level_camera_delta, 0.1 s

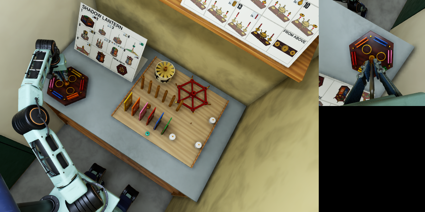R -379 1195 574, 0 100 -1, -98 0 -18, 14. Base. Camera 1321, 11 93 34, 99 -12 0

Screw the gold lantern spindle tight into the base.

R501501502500513500486 B500500500
